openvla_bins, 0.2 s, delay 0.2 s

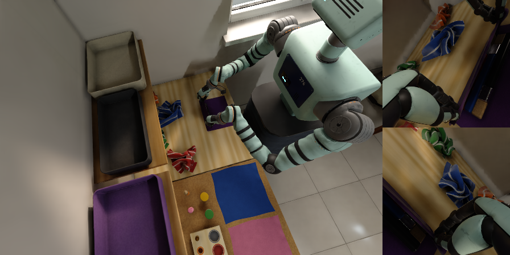R 75 -174 1060, 7 40 91, -97 25 -4, 0, tips 14 38 102, 18 46 105, 4 42 103. L 115 -19 988, 7 40 92, 98 14 -13, 0, tips 13 -35 105, 18 -43 106, 5 -40 105. Base. Camera 955, -7 -40 -92

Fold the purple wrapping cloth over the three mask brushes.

134 128 133 128 128 128 0 128 128 128 128 128 128 128 128 128 134 129 133 128 128 128 0 128 128 128 128 128 128 128 128 128 128 128 128
